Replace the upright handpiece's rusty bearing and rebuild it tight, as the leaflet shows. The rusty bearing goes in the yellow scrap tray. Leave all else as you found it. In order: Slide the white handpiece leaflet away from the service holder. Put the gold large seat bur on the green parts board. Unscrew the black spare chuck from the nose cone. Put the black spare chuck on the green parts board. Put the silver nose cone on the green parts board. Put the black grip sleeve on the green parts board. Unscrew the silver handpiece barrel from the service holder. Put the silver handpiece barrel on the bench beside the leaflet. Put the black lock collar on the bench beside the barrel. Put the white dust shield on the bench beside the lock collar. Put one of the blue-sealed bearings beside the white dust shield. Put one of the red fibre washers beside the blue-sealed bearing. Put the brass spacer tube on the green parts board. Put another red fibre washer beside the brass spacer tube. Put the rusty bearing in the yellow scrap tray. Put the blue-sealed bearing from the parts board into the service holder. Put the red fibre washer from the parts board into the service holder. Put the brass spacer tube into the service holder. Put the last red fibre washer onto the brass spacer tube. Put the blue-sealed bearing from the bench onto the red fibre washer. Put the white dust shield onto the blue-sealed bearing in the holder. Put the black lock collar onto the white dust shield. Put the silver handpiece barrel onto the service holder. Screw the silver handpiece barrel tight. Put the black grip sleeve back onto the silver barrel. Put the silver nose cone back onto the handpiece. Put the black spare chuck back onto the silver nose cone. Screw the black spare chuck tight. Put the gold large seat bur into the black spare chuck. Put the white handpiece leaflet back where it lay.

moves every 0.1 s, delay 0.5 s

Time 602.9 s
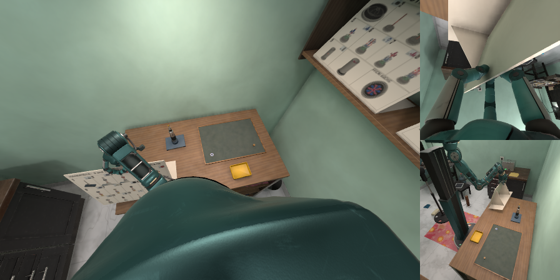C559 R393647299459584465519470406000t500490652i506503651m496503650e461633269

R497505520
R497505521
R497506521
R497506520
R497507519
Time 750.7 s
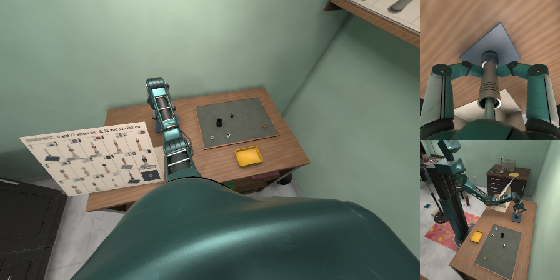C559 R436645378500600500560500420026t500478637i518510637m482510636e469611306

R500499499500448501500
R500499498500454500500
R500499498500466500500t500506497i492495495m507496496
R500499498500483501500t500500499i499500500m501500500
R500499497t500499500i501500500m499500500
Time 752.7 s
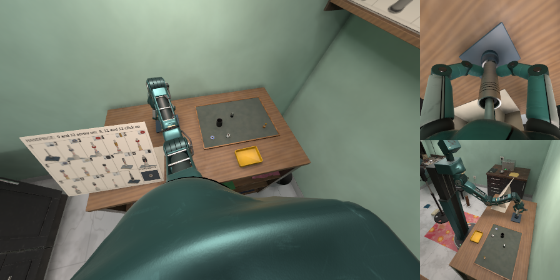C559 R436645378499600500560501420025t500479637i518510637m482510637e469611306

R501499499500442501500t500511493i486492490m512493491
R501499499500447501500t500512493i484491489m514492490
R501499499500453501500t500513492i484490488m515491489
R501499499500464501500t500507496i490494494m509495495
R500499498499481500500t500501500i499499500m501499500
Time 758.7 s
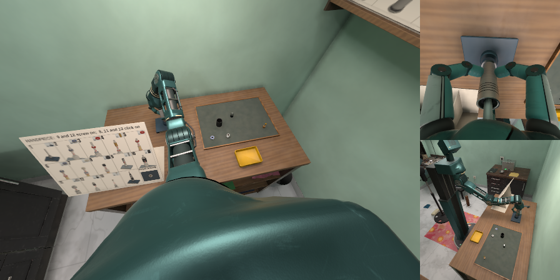C559 R436645378500600500600500495022t500479636i515509636m483510636e472598315

R501500498500515500500t500498499i501501499m498501499
R501500498500532500500t500497500i502501499m497502500
R501500498501545500500t500498500
R500500498501552500500t500499500i503502500
R500499499500556500500t500501500
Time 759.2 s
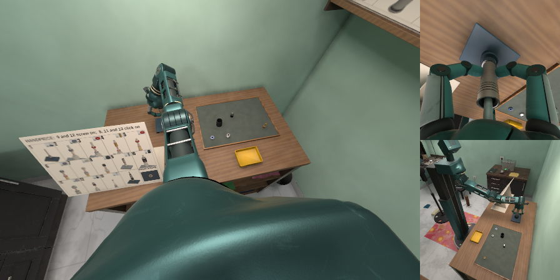C559 R436644378500600500595500530026t500477636i517510637m482510636e471590319

R499499499500557500500m499501500
R499500499501549500500t500506500i496498500m503498500
R499500498501528500500
R500500499500510500500m504498500
R501500499500502499500t500498500i496498500m504498500
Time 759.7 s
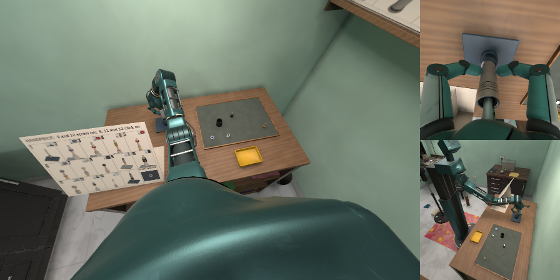C559 R436644378500600500594500465032t500474636i520512636m479512636e472607310

R502500498500492499500t500500499i498499499m502499499
R502500498500471500500t500506497i492496495m508496495
R501500499500452500500t500510495i489494492m511493492
R500500499500442500500t500511494i489493492m511493492
R500499499500442501500t500512493i488493491m513492491
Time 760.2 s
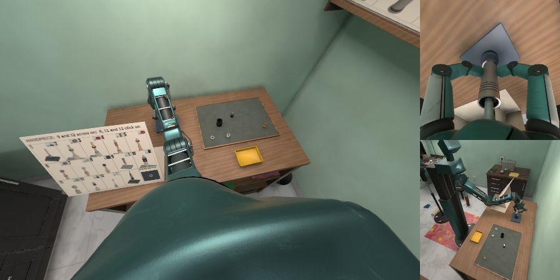C559 R436644378499600500560500420025t500479637i518510636m482511636e469611306

R500499499499448501500t500513492i486492489m514491489
R500499499500454501500t500512492i487492490m513492490
R500499498500468500500t500506497i493496496m507496496
Rt500499500i500500501m501500500
Ri501500500m499500500
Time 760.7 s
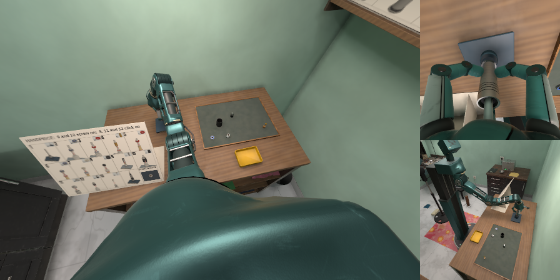C559 R436644378501600500597499475022t500479636i516509635m484510635e472602313

Rt500498500i501501500m498501500
Rt500498500i502501500m498501500
R501500498t500497500m498501500
Rt500498500i502501499m498501500
Rt500499500
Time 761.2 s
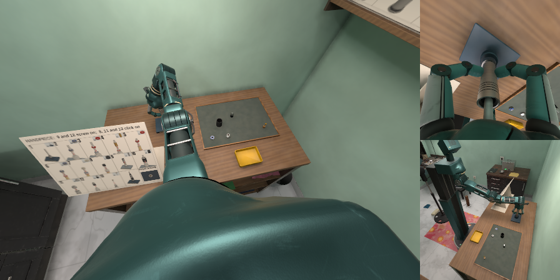C559 R436644378500600500596500530024t500478636i516509636m483510636e471590319

R501499499500512500500t500501500
R501500499500530500500i502501501m499501500
R501500498500544500500
R500500498501551500500
R499499498501555500500
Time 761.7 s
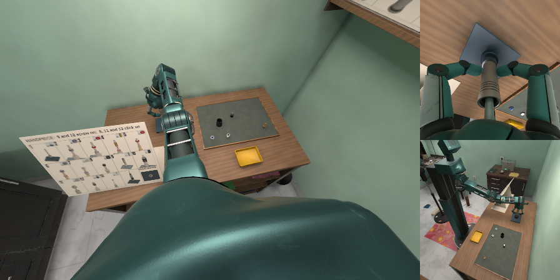C559 R436644378500600500596500529030t500474636i519511636m480511636e471590319

R499500498500556501500
R500500498500550501500t500504500i497498500m503498501
R500500499501531500500t500505500i496498500
R500500499501512499500t500502500i496498500m504498500
R500500498500503499500t500499500i496498500m502499500
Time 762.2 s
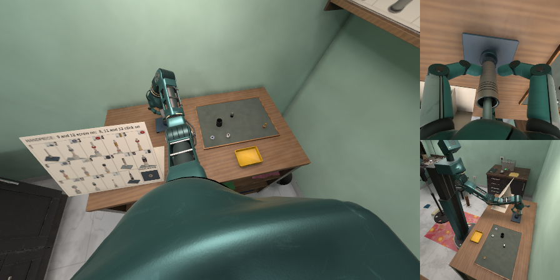C559 R436644378501600500594499466032t500475636i521512636m479512636e472607310

R501500498500494500500i496498500m500500499
R501500499500473500500t500501499i499499499m502499499
R501500499500452500500t500506496i494496495m508496495
R500500499500443500500t500510494i490494492m512493492
R500499499500443501500t500512493i487492490m514492490
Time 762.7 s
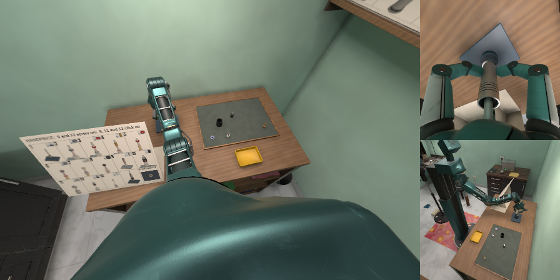C559 R436644378500600500560500420026t500478637i517510636m482511637e469611306

R500499499500448501500t500513493i486491490m514491490
R500499499500454501500i486491489
R500499498500466500500t500507496i492495495m508495495
R500499498500483500500t500500499i499500500m501500500
Rt500499500i501500500m499500500
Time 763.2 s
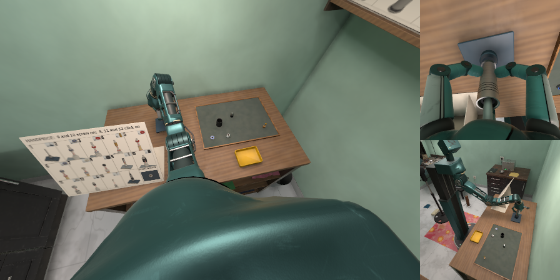C559 R436645378501600500596499473023t500478636i516509635m484509635e472603312

R500499497500501500500t500498500i501501500m498501500
R501499498500512500500t500498500i502501500
R501500498500529500500t500497499i502501499m498501499
R501500498500543500500t500499500
R500500498500551500500i502501500m498501500
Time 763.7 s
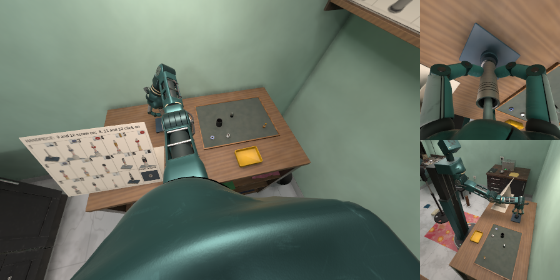C559 R436644378500600500595500531024t500477636i516509636m483510636e471590319

R500499499500555500500i502501501m498501501
R500500498500557500500i502501501m498501501
R499500499501552500500t500504500i498499501m502499501
R499500499501533500500t500506500i496498500m504498500
Rm504498500
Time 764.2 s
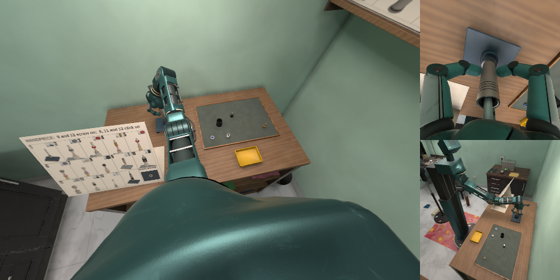C559 R436644378500600500599500487030t500474636i519511635m481511635e472603312

R501500498500503499500t500499500i496497500m501499500
R501500498500496499500t500500499i499500500
R501500498500475500500t500505496i493496495m507496495
R501500499500454500500t500511494i488493491m513492491
R501500499500443500500t500510495i489494492m511493493
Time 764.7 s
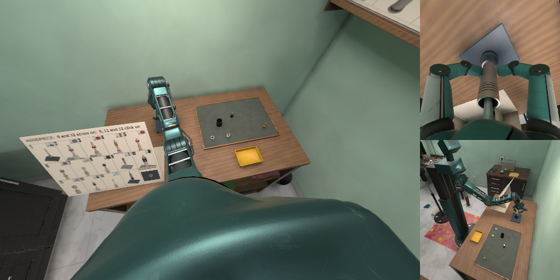C559 R436644378499600500561500420026t500479637i518510636m482511636e470611306

R501499499500442500500t500510495i489493492m512493493
R501499499500447501500t500512494i487492491m513492491
R501499498499453501500t500513492i486491489m515491489
R501499498499464501500t500507496i492495494m509495494
R501500497500481500500t500501500i499499500m501499500
